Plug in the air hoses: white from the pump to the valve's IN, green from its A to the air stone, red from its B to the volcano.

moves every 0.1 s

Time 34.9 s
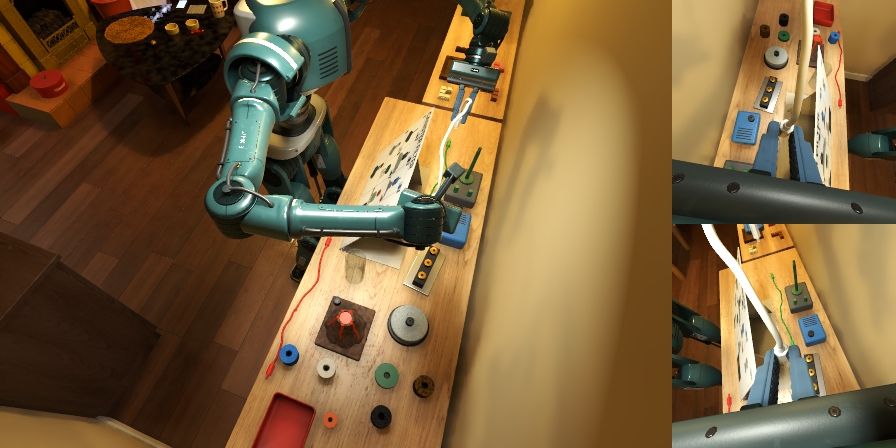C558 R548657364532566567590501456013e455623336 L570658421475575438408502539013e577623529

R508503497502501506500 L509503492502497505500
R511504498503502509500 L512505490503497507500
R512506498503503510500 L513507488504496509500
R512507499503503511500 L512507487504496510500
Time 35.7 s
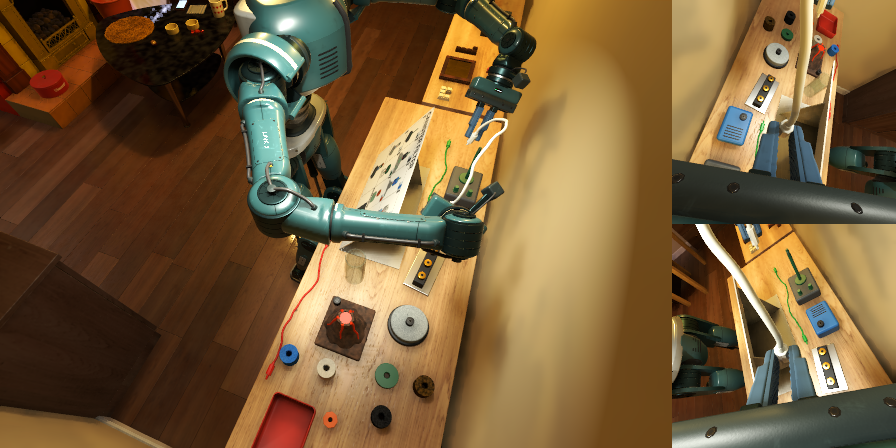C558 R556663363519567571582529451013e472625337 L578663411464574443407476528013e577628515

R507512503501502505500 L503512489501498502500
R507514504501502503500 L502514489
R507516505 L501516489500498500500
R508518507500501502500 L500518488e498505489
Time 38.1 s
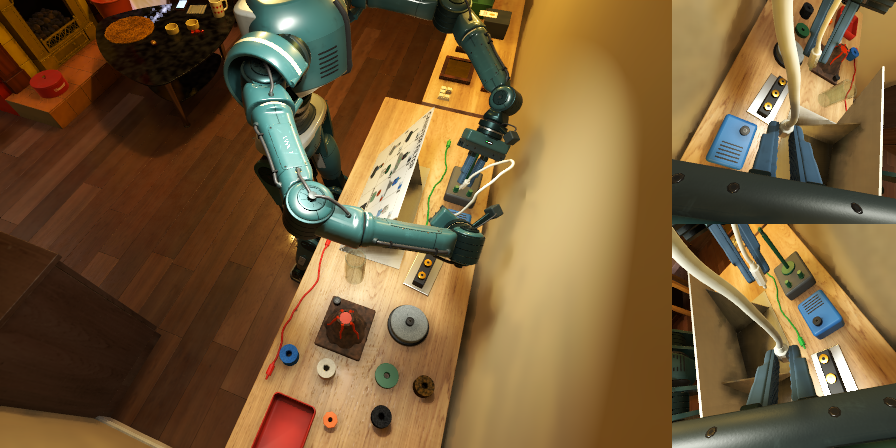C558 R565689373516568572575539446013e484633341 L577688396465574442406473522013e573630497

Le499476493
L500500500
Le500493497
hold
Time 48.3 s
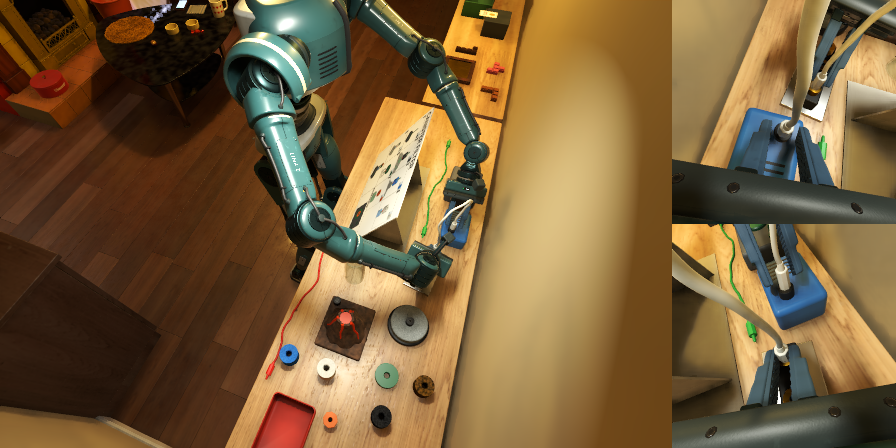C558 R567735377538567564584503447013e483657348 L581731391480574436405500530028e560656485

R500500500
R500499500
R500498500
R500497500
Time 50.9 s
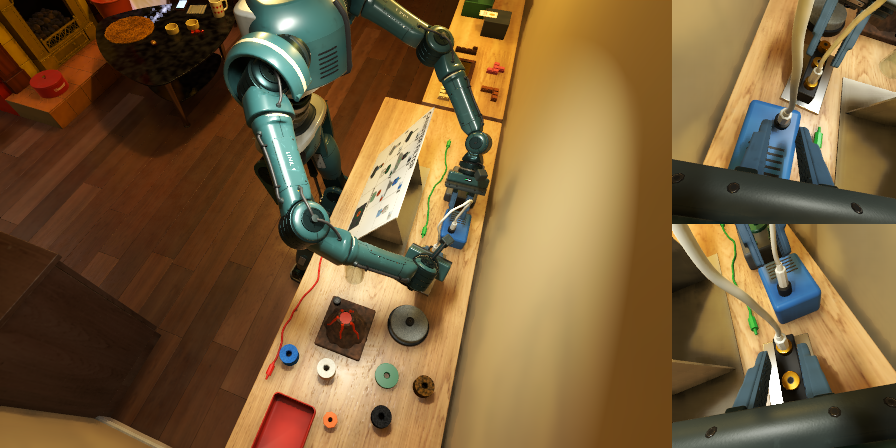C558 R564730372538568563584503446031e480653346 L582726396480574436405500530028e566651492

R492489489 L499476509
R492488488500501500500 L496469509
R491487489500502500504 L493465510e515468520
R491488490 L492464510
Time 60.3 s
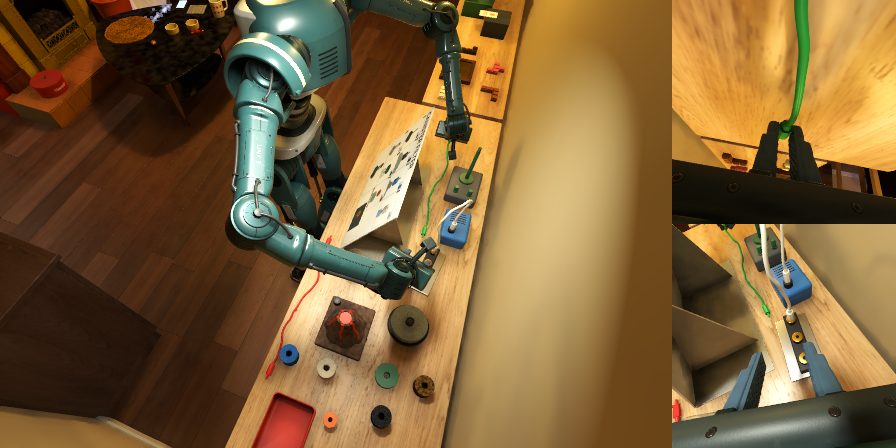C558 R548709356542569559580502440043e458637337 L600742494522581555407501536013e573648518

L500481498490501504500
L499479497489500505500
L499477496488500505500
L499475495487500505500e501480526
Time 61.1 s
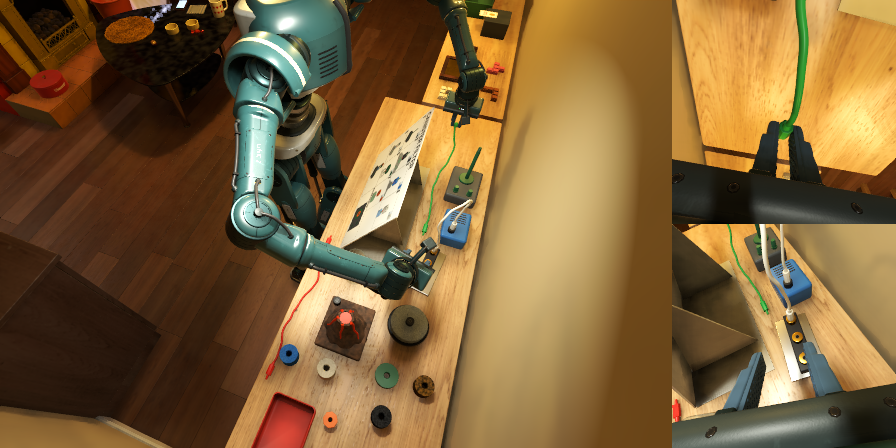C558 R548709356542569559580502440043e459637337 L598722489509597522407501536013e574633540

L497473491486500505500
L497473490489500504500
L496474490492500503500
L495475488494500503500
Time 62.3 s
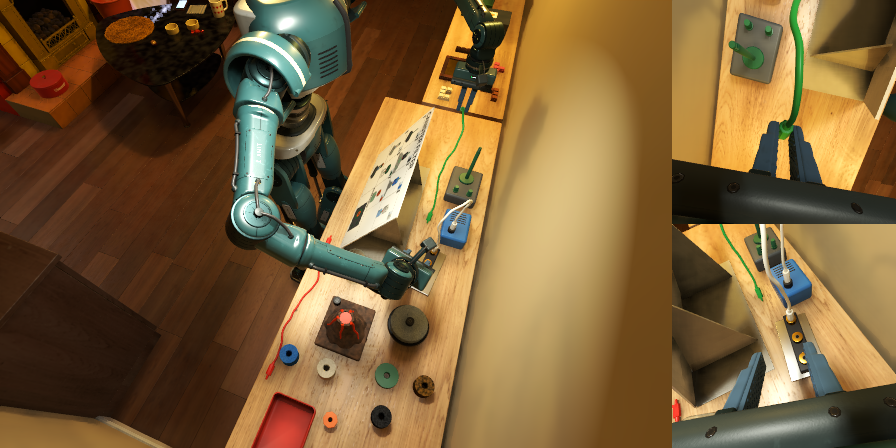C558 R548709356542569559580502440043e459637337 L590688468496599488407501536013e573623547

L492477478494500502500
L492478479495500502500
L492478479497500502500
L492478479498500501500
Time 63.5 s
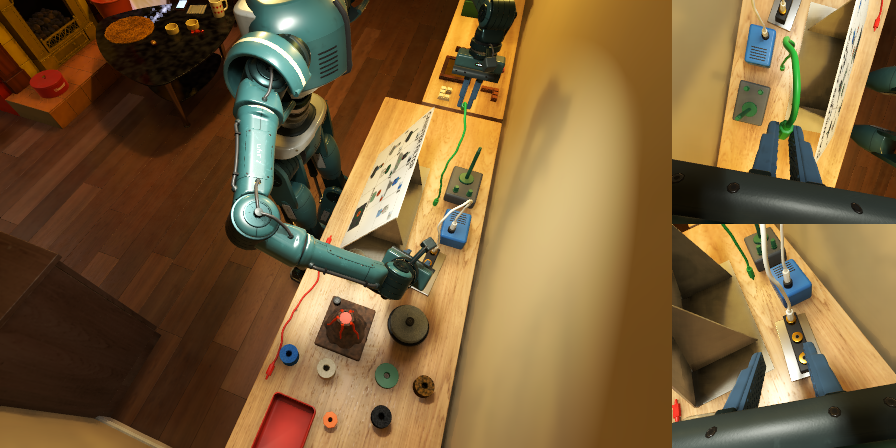C558 R548709356542569559580502440043e459637337 L579662440492598479407500536013e576612527

L490481476498500500500
L490482477
L490483477499500500500e498488478
L490484476
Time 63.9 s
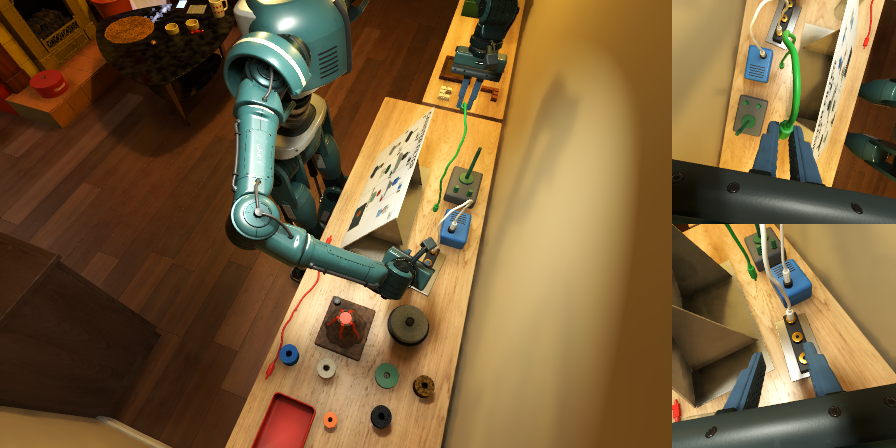C558 R548709357542569559580502440043e459637337 L575656432492597478407500536013e576608518

L490484476499500501500
L490485475499500501500
L491485475499500500500
L490485476
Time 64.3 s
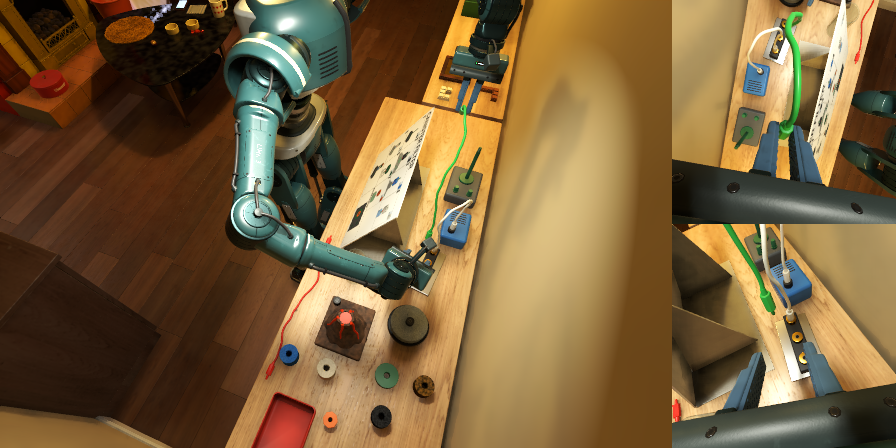C558 R548709356542569559580502440043e458637337 L570648420491597477407500536013e574605508

L489485476
L489486477e492489477
L490488478
L490490480
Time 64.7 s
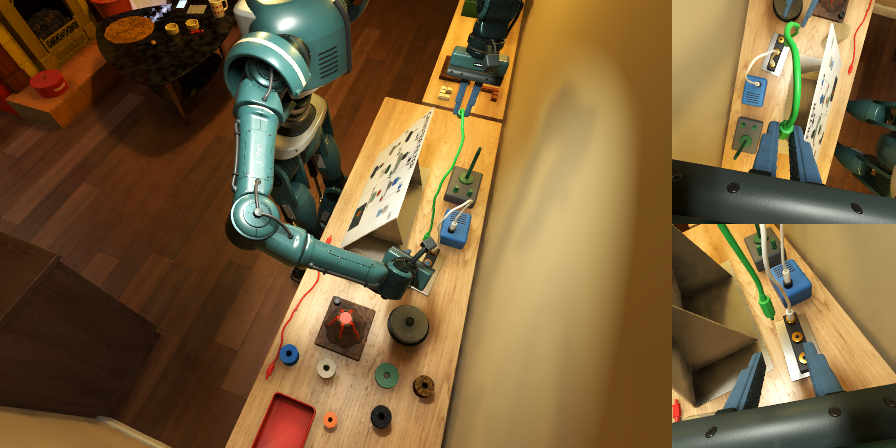C558 R548709356542569559580502440043e458637337 L566643412492597477407500536013e571601498

L491491481
L492491483
L493492485
L494493487
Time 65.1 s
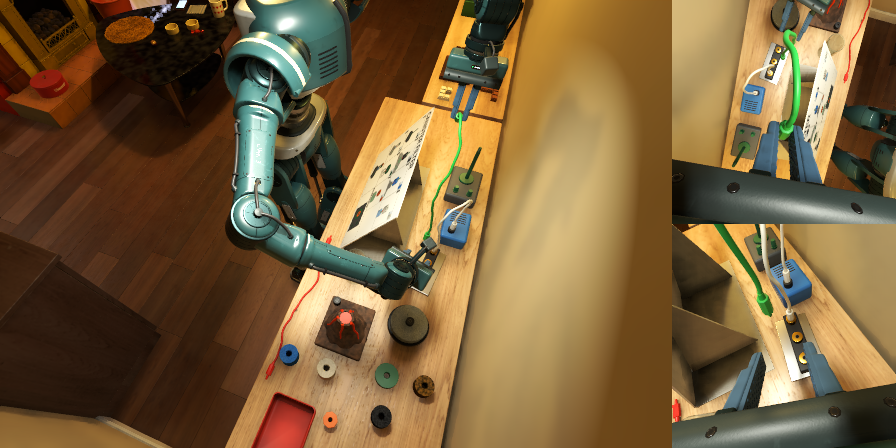C558 R548709356542569559580502440043e458637337 L562639404492597477407500536013e568599491

L495495489
L496496491
L497496493
L498497495
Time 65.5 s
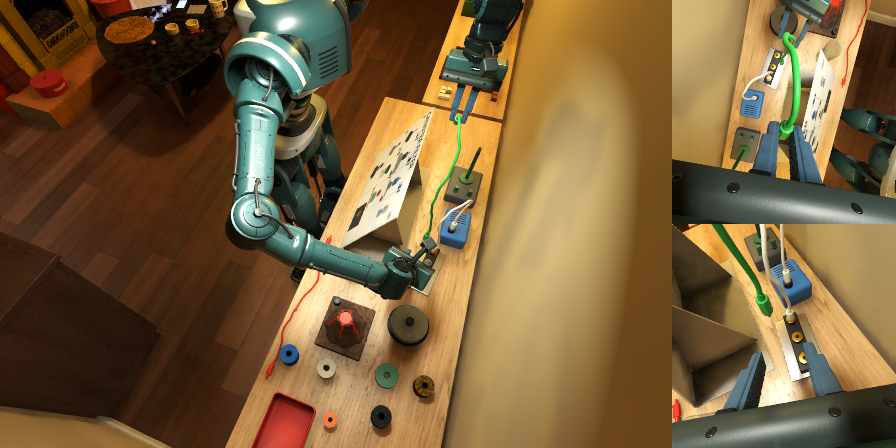C558 R548709356542569559580502440043e458637337 L561638400492597477407500536013e566598487

L499499497
hold
L500500500
hold
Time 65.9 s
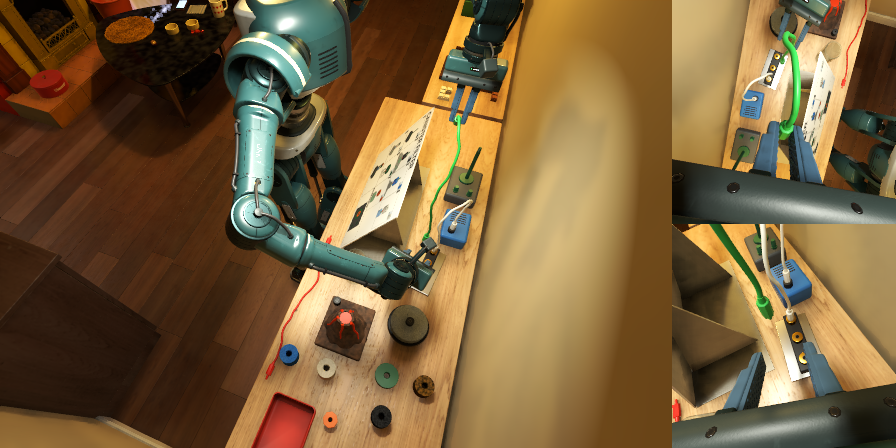C558 R548709356542569559580502440043e458637337 L560638400492597477407500536013e565598486

hold
hold
hold
hold
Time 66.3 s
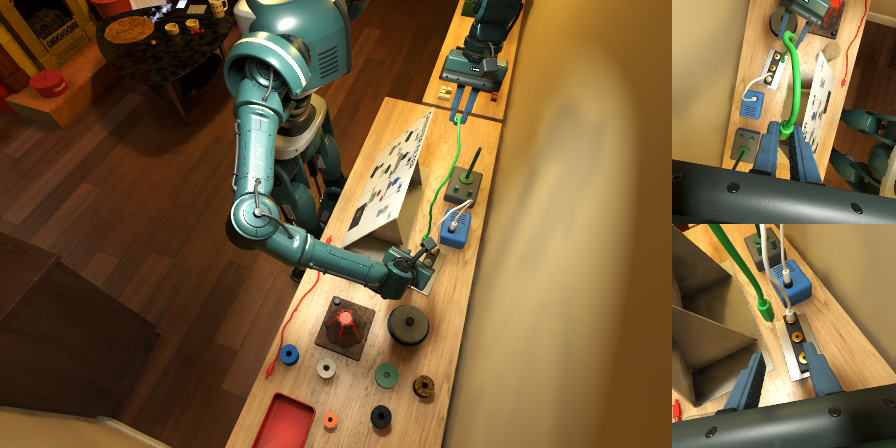C558 R548709356542569559580502440043e458637337 L560638400492597477407500536013e565598486

hold
hold
hold
hold
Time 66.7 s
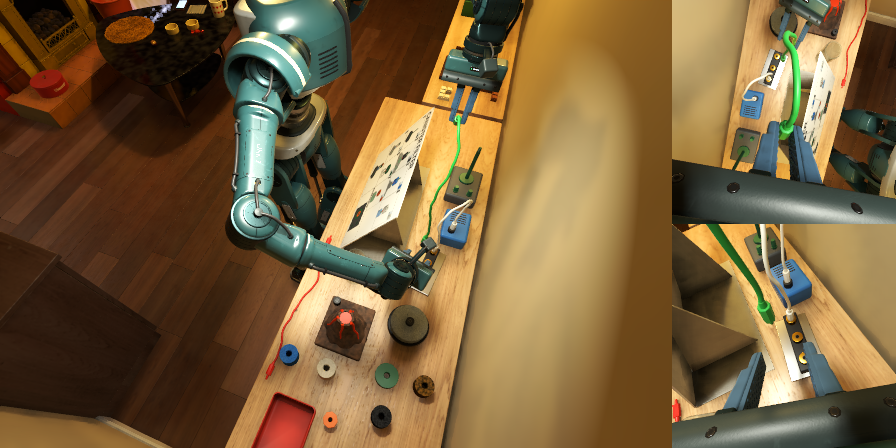C558 R548709356542569559580502440043e458637337 L560638400492597477407500536013e565598486

hold
hold
hold
hold
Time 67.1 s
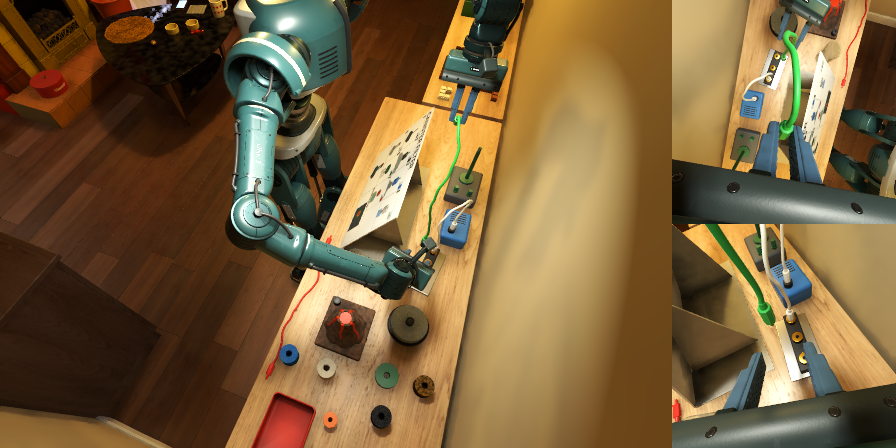C558 R548709356542569559580502440043e458637337 L560638400492597477407500536013e565598486

hold
hold
hold
hold
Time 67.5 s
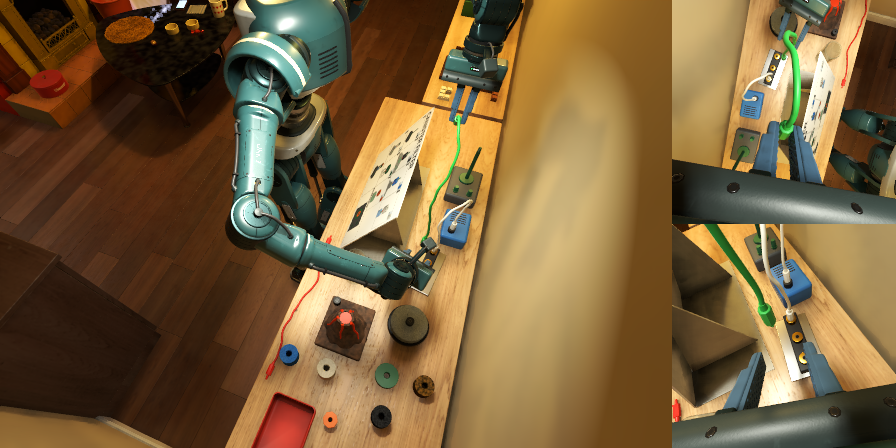C558 R548709356542569559580502440043e458637337 L560638400492597477407500536013e565598486

hold
R500499500499499500500
R501499499499498500500
R503498499500496500500
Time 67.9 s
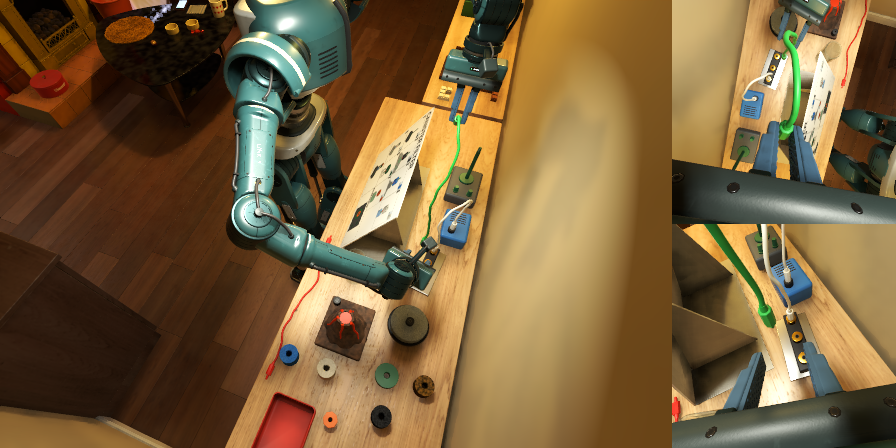C558 R548709356541570559581501441043e459637337 L560638400492597477407500536013e565598486

R504497500500495500500
R504497500500494500503
R503497500500493500500
R503498500500492500495
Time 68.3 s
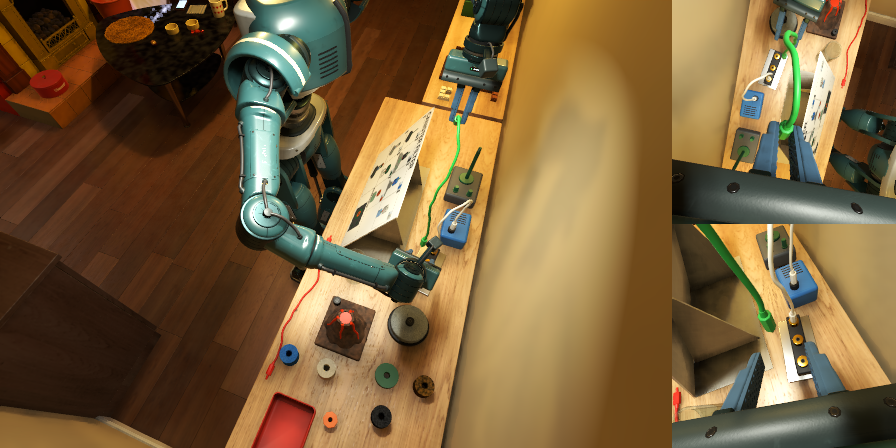C558 R549708356535570563586502450046e463638338 L560638400492597477407500536013e565598486

R503498501500492501500
R503498502499492501494
R502497502499493500500
R501498502500493500500
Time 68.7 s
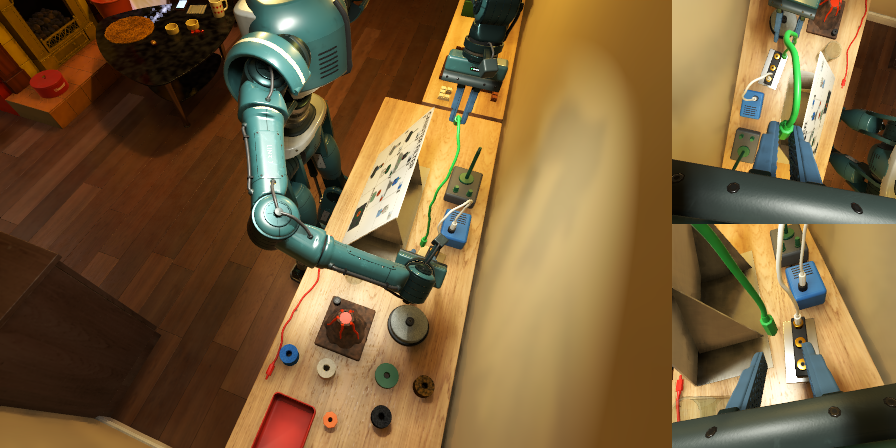C558 R550707357529570565591502458040e467639338 L560638400492597477407500536013e565598486

R501498503500492500500
R502499503500492500500
R501499503499493500500
R501499504499493501503
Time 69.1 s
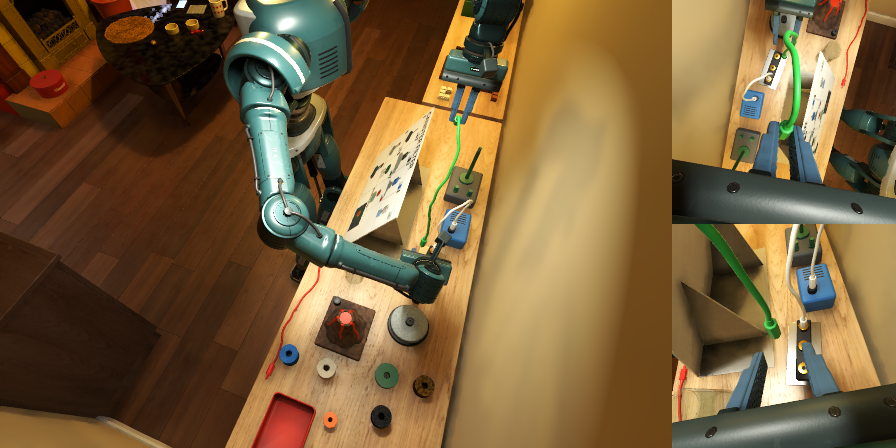C558 R551706358520571568595502470040e472640339 L560638400492597477407500536013e565598486

R500499504500492501500
R501499505500492500496
R501500505500492500500
R501500505499493500496
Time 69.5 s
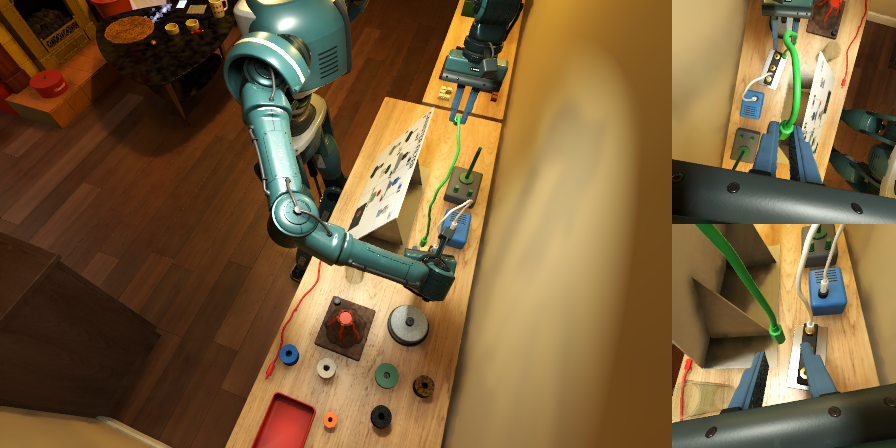C558 R551706360513571569598502480037e476640340 L560638400492597477407500536013e565598486

R501500505499494500500
R501500506500494500496
R501500509
R501500512
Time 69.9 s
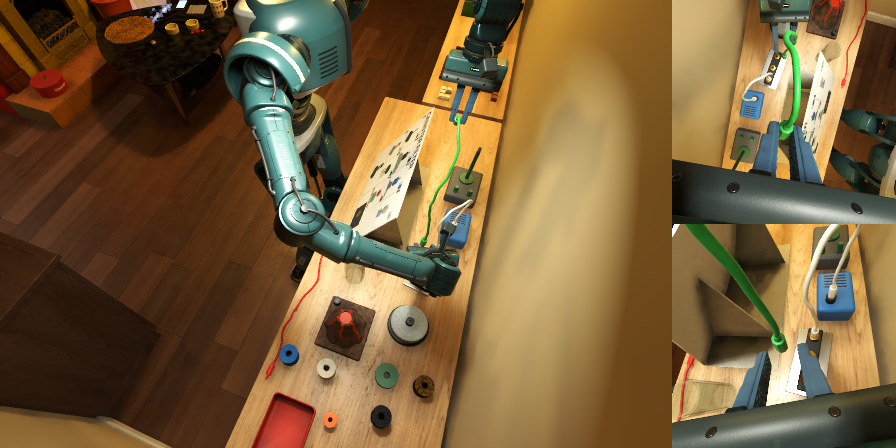C558 R551706363507571570599502488031e479641341 L560638400492597477407500536013e565598486

R501500512
R501500510500500500497
R500500507500500500507
R500500504
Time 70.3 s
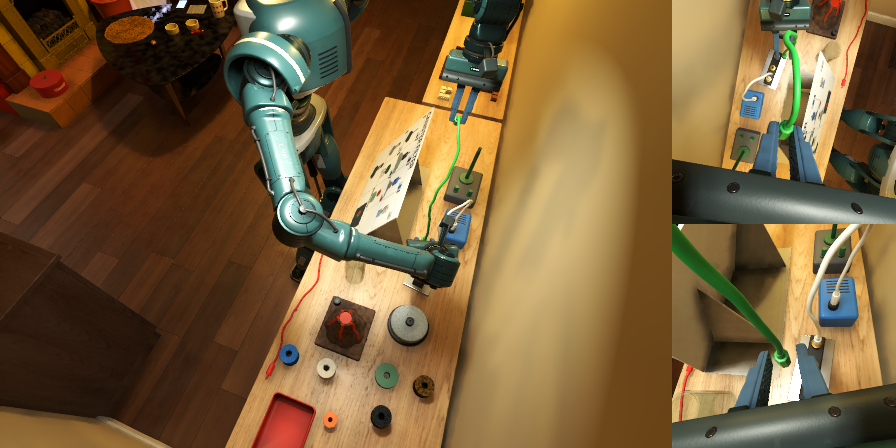C558 R551706367507571570599502487028e478641341 L560638400492597477407500536013e565598486

hold
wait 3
R500500500500500500490
hold
hold
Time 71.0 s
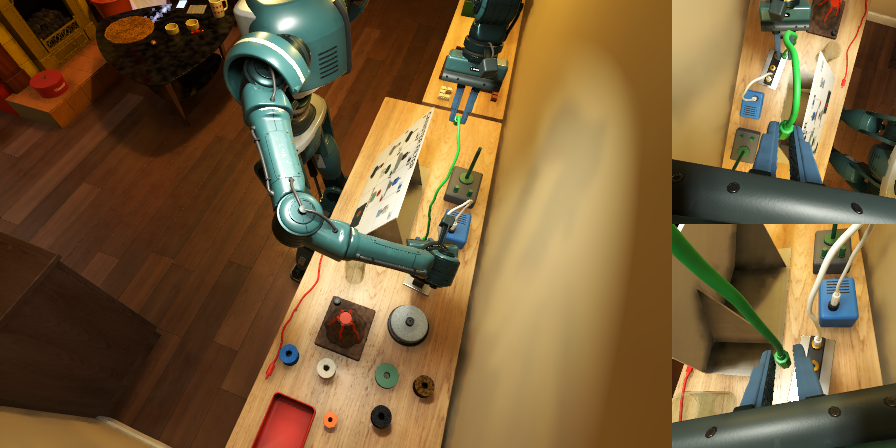C558 R551706367507571570599502487018e478641341 L560638400492597477407500536013e565598486

hold
R500500500500500500494
hold
hold
hold
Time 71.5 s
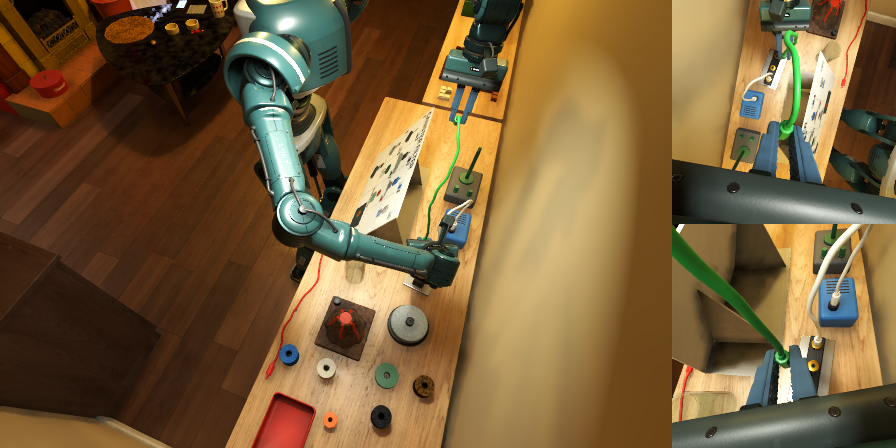C558 R552706367507571570599502487014e478641341 L560638400492597477407500536013e565598486

R500500500500500500493
R500500500500500500493
R500500500500500500493
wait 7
R501501500500501500500 L500501500
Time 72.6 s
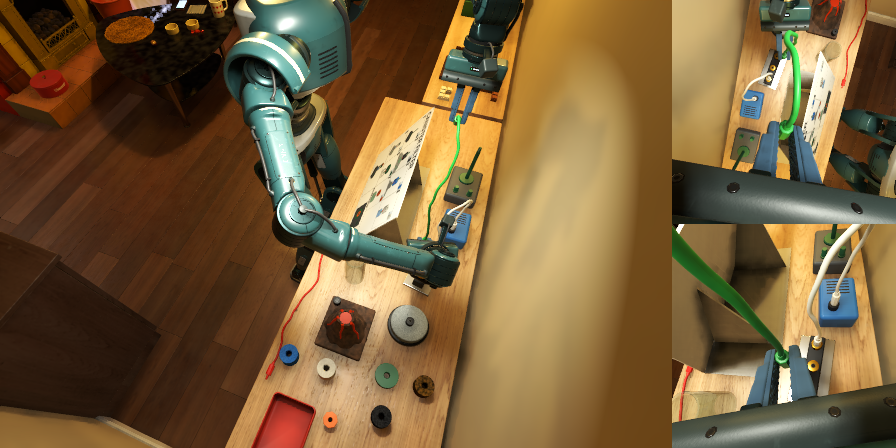C558 R552706367507571570599502487013e478641341 L560638400492597477407500536013e565598486

R502502500500502500500 L500503500
R503503500500504500500 L500506500
R505505500500505500500 L501510499
R506507499500507500500 L501513499e502504502
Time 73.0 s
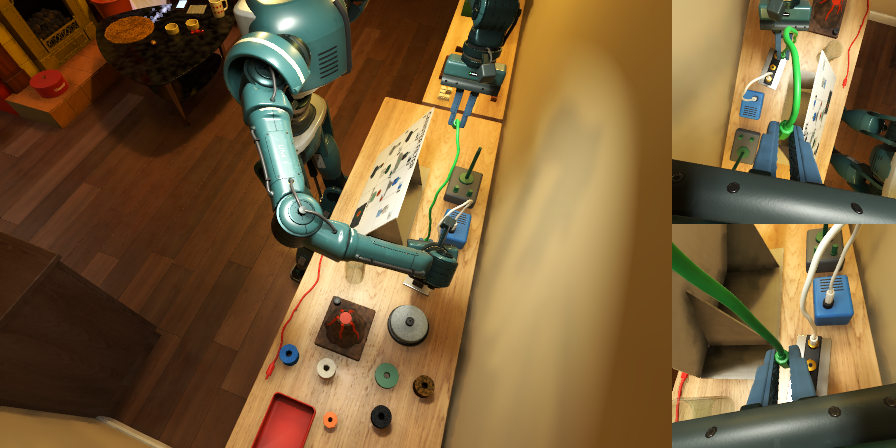C558 R553708367511571569598502482013e478642341 L561641400492597477407501536013e566600486

R507508499501508500500 L501515499499500501500
R507509499501508500500 L500515499
R507510500501508500500 L500516499
R506511500501509500500 L500516499
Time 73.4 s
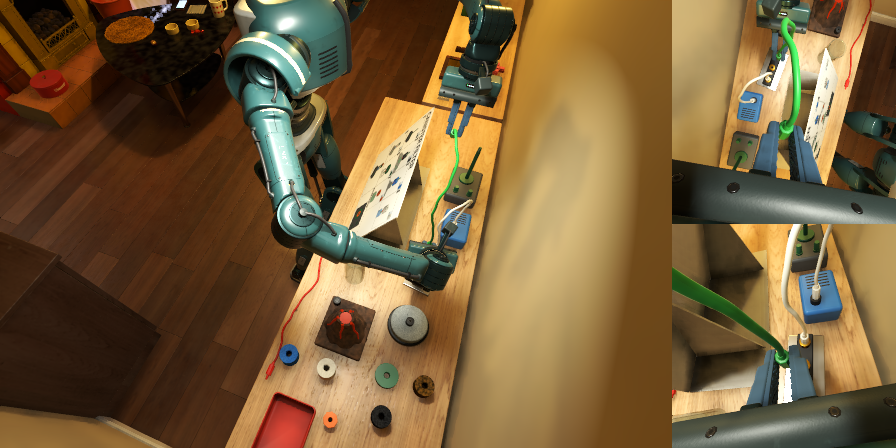C558 R556712367520570569595503470013e477643341 L561647399491597476407500536013e567603487

R506511499500509500500 L501517499499500500500
R505512499500509500500 L501516499
R505512500500509500500 L500516499
R504514500501508500500 L501516499
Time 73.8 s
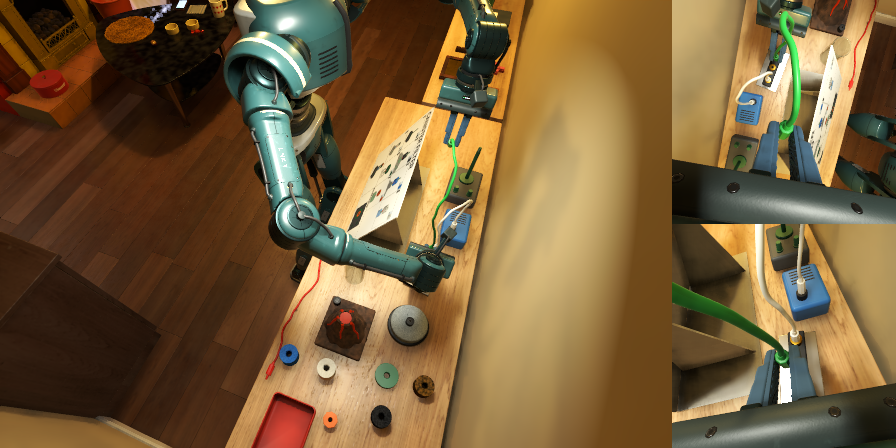C558 R559717367528570566591503458013e476646342 L561654399491596475407500536013e568606487

R504514500501508500500 L501516499499500500500e501505501
R504515501500507500500e500504501 L500516500
R503514501500506500500 L500515500
R503515501500505500500 L500515499
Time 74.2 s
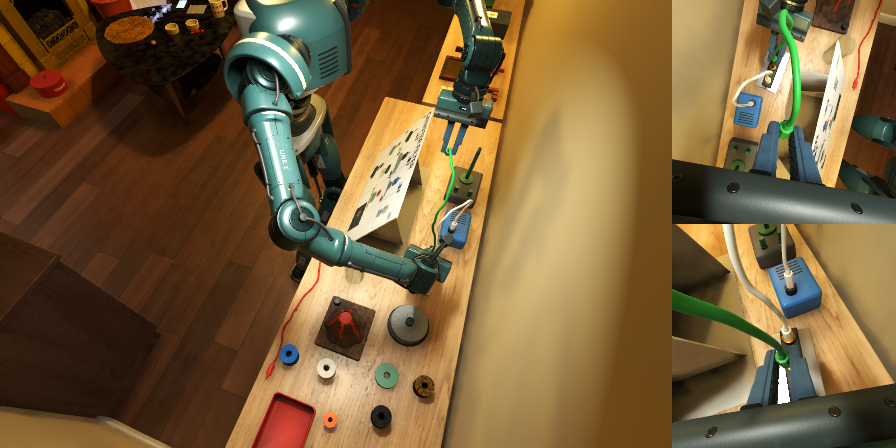C558 R560722367534569564587503450013e476648342 L561660399491596475407501536013e569609488

R503518501500505500500 L501516499
R503516501500505500500 L501514499499500501500
R502512500500504500500 L501512499
R501509500499503500500 L501508500
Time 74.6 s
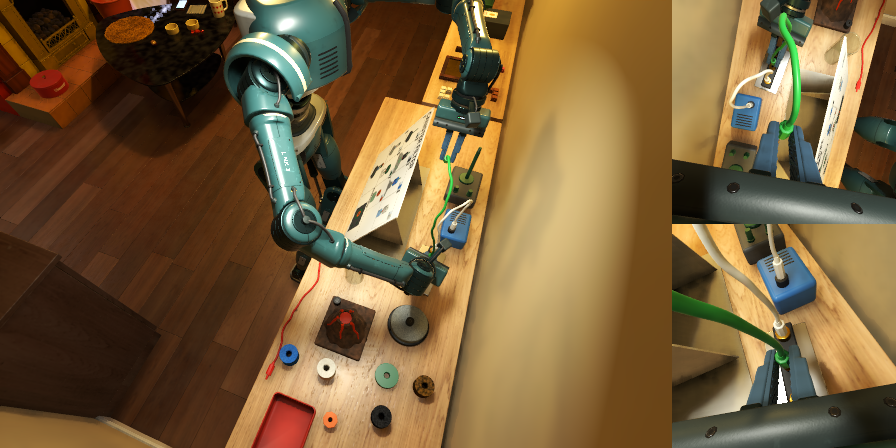C558 R561729367538569561583504444013e476651344 L562666398490596474407500536013e569612488

R501505500 L500505500
R500503501500501500500
hold
hold
hold
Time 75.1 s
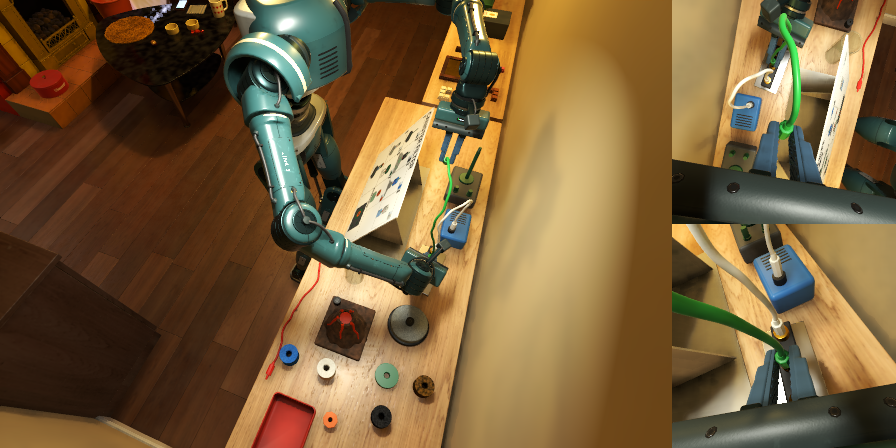C558 R562730367539569560582503443013e476652344 L562667398490596474407500536013e570613488

R501500501
R502501502
R502503502
R501504501
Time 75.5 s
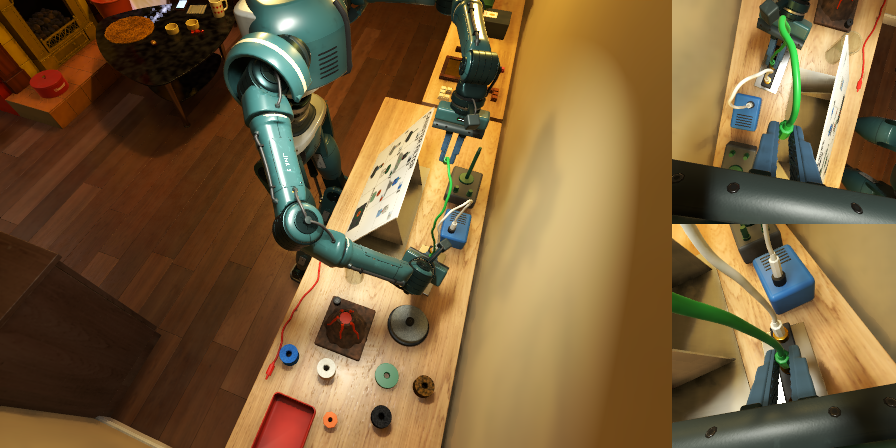C558 R562731368539570560582503443013e477653344 L562667398490596474407500536013e570613488

R501503501
hold
R500500500
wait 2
R500501499
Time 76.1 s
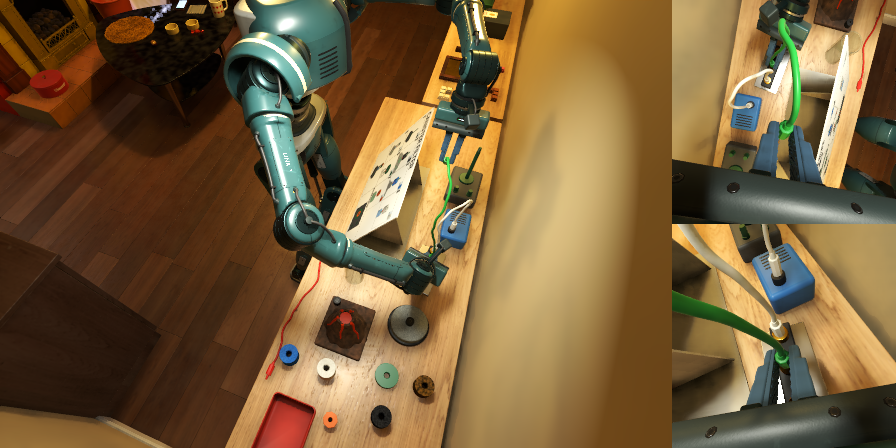C558 R563731368539569560582503443013e477653345 L562667398490596474407500536013e569613488

R499501499
R499502500
R500503500
R501503500
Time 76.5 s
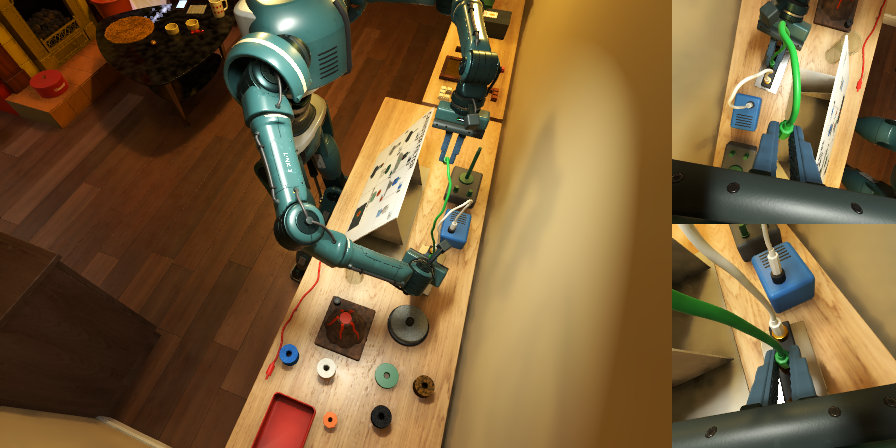C558 R562732368539569560582503443013e477654345 L562667398490596474407500536013e569613488

R500504499
R500504499
R500505499
R500505499
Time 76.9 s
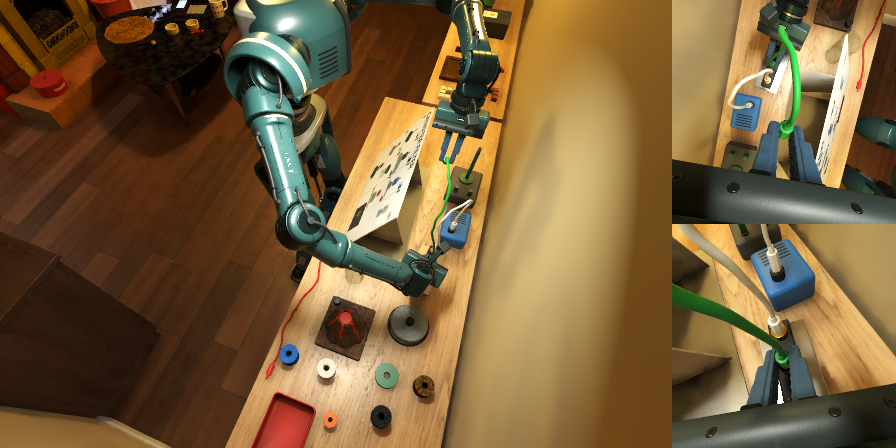C558 R562734368539569561582504443013e478655346 L561667398490596474407500536013e569613488

R500505499
R500505499 L500500499
R499505499
R499504499
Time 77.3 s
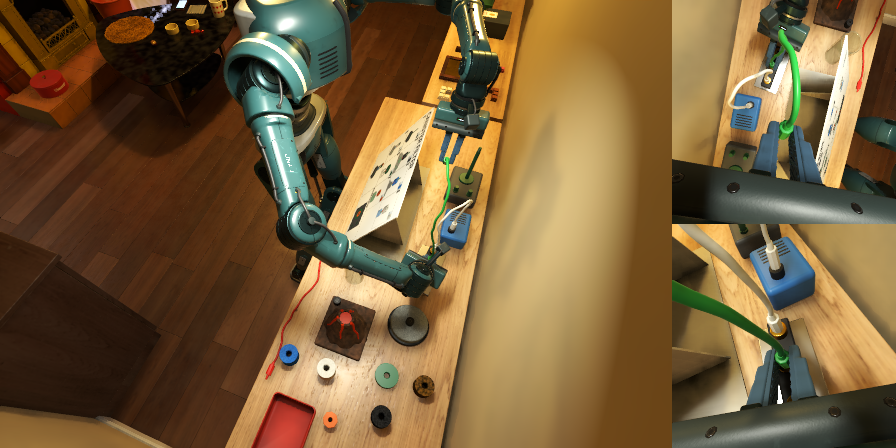C558 R562735368539569561582503443013e478655346 L561667398490596474407500536013e569613488

R500504500
hold
R500504500
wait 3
R500502500
R499501500
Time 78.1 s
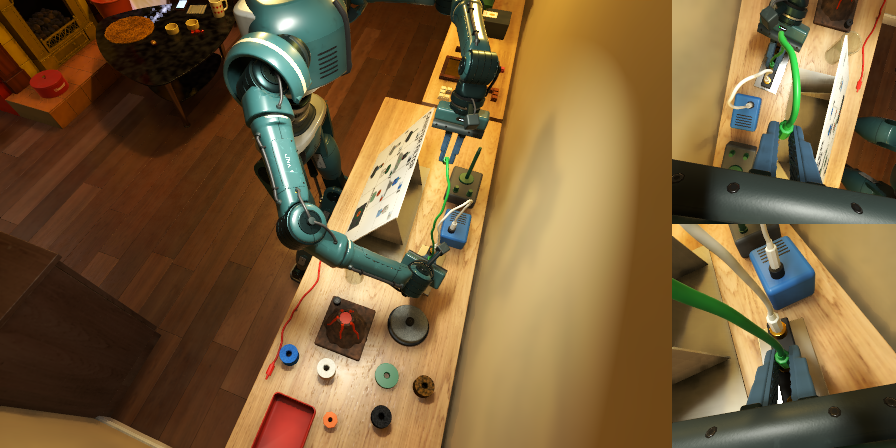C558 R562735368539569561582503443013e478656346 L561667398490596474407500536013e569613488

R499500500
R499498500
hold
R500497500
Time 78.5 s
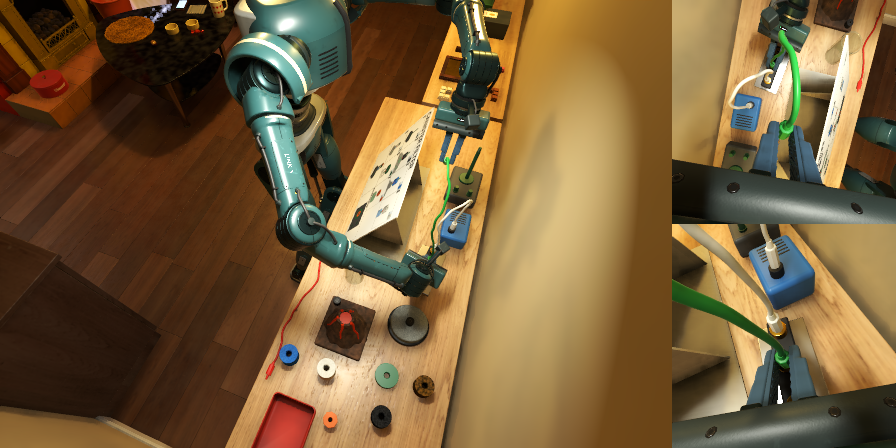C558 R562735368539570560582503443013e478655346 L562667398490596474407500536013e569613488

hold
hold
hold
R500499499
R500500499500500500515
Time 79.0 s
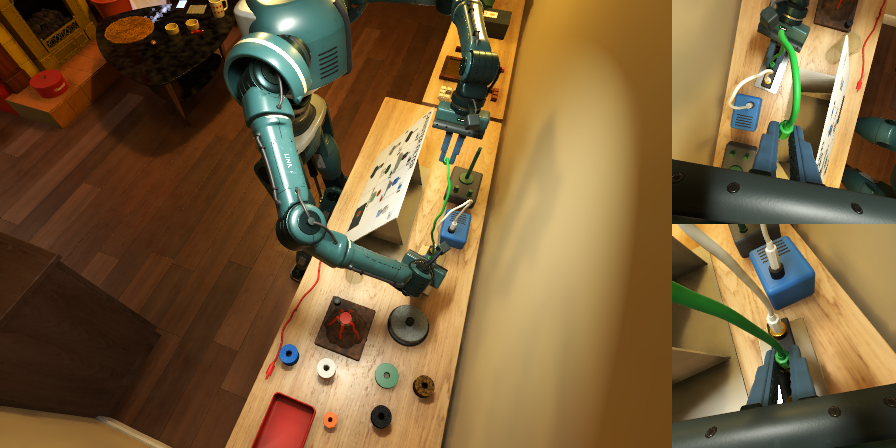C558 R562735368539570560582503443013e478655346 L562667398490596474407500536013e569613488

R500500499500500500509
hold
hold
R500501501500500500506
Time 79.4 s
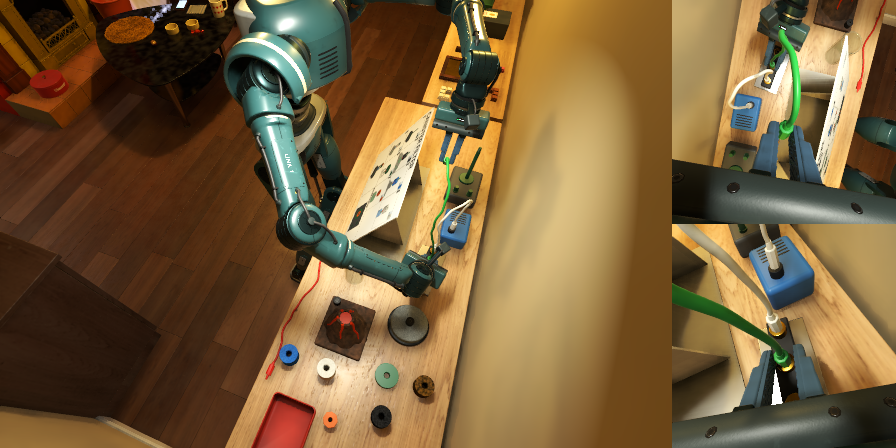C558 R562735368539570560582503443022e478655346 L561667398490596474407500536013e569613488

hold
hold
hold
R499500499
R498498498
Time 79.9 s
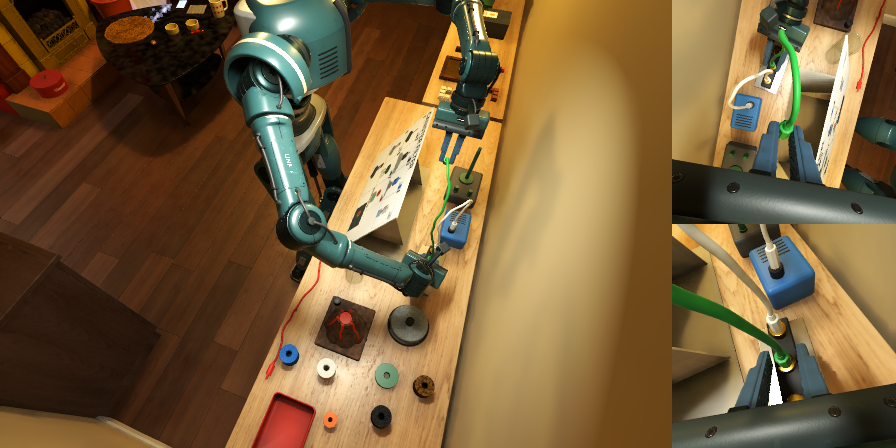C558 R562735368539570560582503443028e478655346 L561667398490596474407500536013e569613488

R497495495
R496492492500500500505e497492495
R494491489500500500504
R493490488
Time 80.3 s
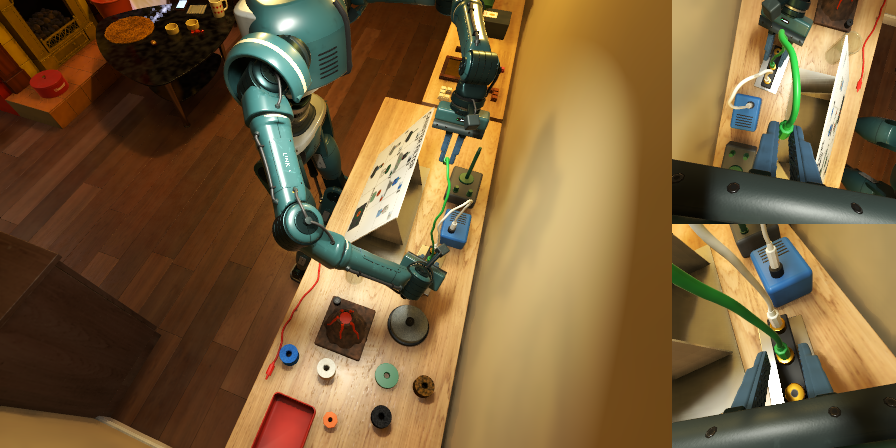C558 R561732365539570560582503443032e476653344 L561667398490596474407500536013e569613488

R492489489500500500503
R493487490500501500500
R494486490500502499500
R494485491500502499503
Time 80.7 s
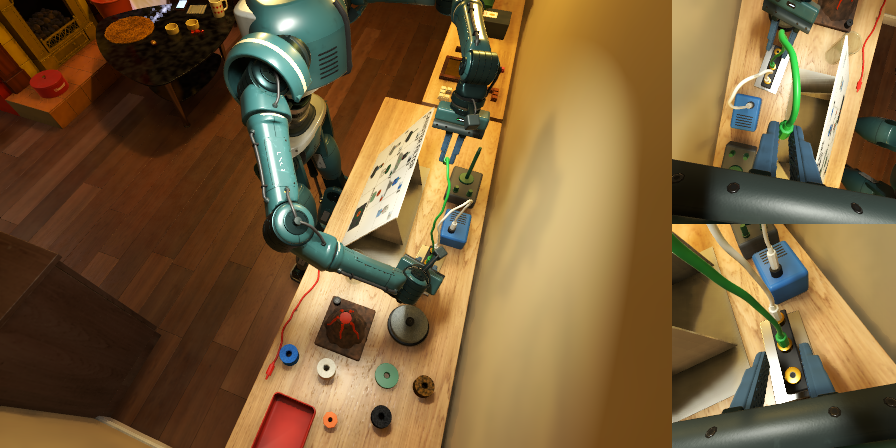C558 R558727360540569560581503442035e472650342 L561667398490596474407500536013e569613488

R494485492500501500506
R495483493500501500500
R496481493500502500500
R496481494
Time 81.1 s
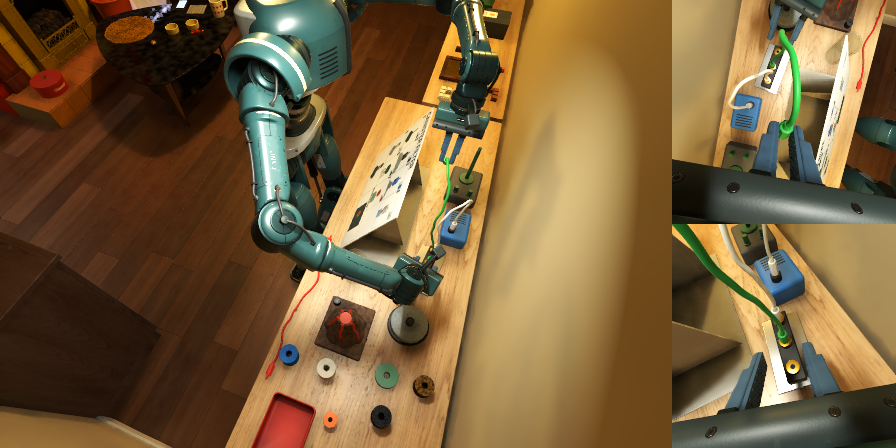C558 R555720357542569558580502440041e467645340 L561667398490596474407500536013e569613488

R496482496499501500503
R497487498
R499491499500501499500
hold
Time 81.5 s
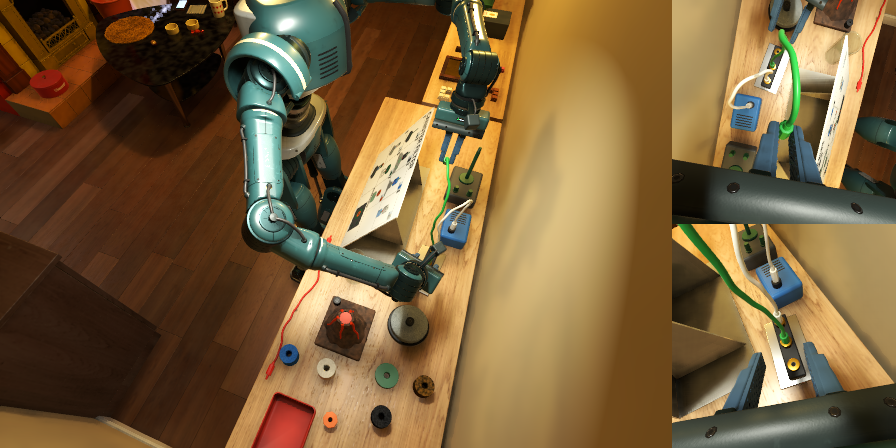C558 R554714356543570557579501439044e464642339 L561667398490596474407500536013e569613488

R499499500
hold
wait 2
L500500501
B500499500
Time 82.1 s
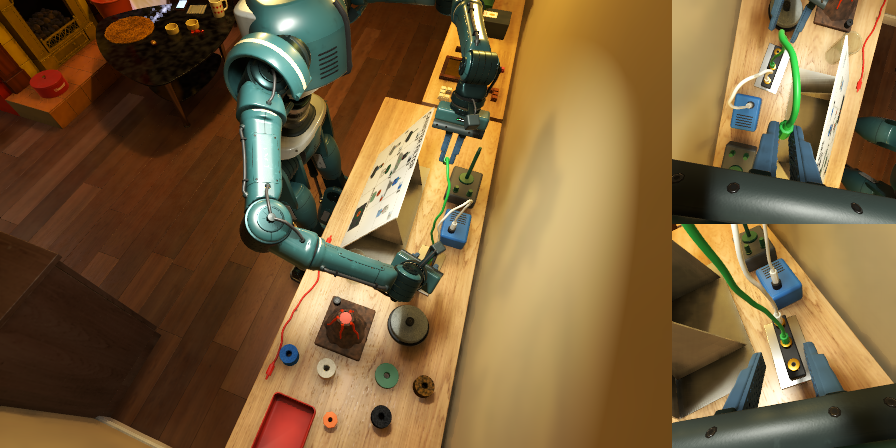C558 R554713356544570557579501438044e463642339 L561667398490596474407500536013e569613488

L501500502 B500498500
L501500502 B499497500
L502500502 B499497500
L502500503 B499496500
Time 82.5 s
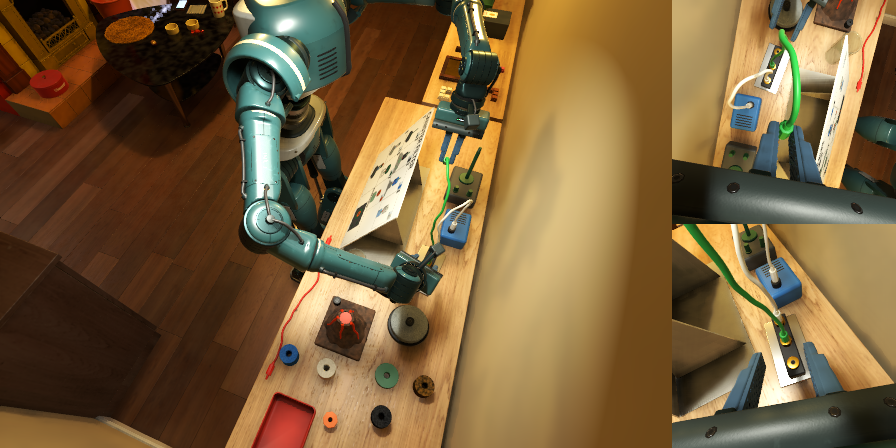C558 R554714355544570557579501438044e463642338 L561667398490596474407500536013e569613488

L503500504 B499496500
L503500505 B499495500
L503499505 B499494500
L504499506 B499493500
